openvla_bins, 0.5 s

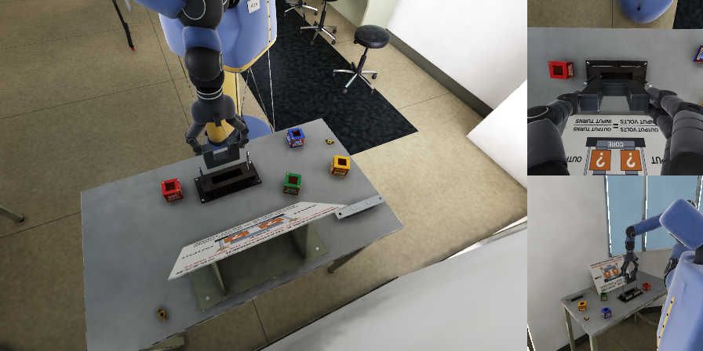R -130 -92 725, -3 55 84, 94 -28 21, 103, tips 0 -65 177, 15 60 178, -15 61 178. Base. Camera 783, 3 -54 -84

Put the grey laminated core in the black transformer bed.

128 144 158 129 126 127 147 128 128 128 128 128 128 128 128 128 128 128 128
